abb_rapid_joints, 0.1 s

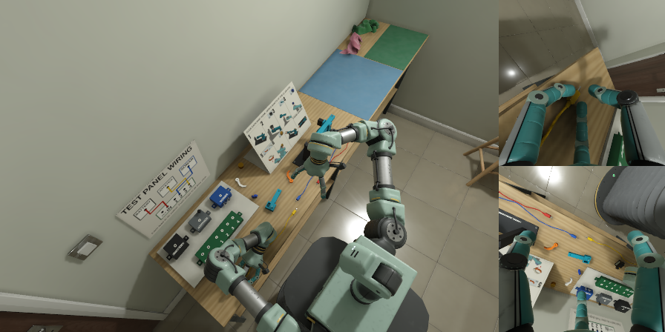R joints 109 60 -77 125 -117 138 108, 353 -284 1114, 0 0 -100, 0 100 0, 142, tips 0 -82 147, 71 41 147, -71 41 147. L joints 87 2 -128 99 -138 141 141, 370 182 850, -11 84 -53, -7 52 85, 25, tips 0 20 147, 18 -10 146, -17 -10 146. Torso joints 357. Base. Camera 142 212 2069, 41 -34 -85, -75 -65 -10
T_ROB_R: MoveAbsJ [108.9,60.1,-76.8,125.0,-116.8,137.9,107.7], vmax, fine, tool0;
T_ROB_R: g_MoveTo 142.1;
T_ROB_R: Set_thumb [0.0,-81.8,146.7];
T_ROB_R: Set_index [70.7,40.7,146.7];
T_ROB_R: Set_middle [-70.7,40.7,146.7];
T_ROB_L: MoveAbsJ [87.4,2.1,-127.5,98.9,-138.4,141.0,141.1], vmax, fine, tool0;
T_ROB_L: g_MoveTo 24.5;
T_ROB_L: Set_thumb [0.0,20.2,146.6];
T_ROB_L: Set_index [17.5,-10.2,146.3];
T_ROB_L: Set_middle [-17.5,-10.3,146.4];
Set_torso [357.0];
Set_base [0.0,0.0,0.0];

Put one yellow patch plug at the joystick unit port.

T_ROB_L: MoveAbsJ [86.3,1.9,-127.8,97.6,-138.7,140.5,141.3], vmax, fine, tool0;
T_ROB_L: g_MoveTo 24.9;
T_ROB_L: Set_thumb [0.0,20.3,146.5];
T_ROB_L: Set_index [17.7,-10.5,146.1];
T_ROB_L: Set_middle [-18.2,-9.8,146.8];
Set_base [0.1,0.1,0.0];
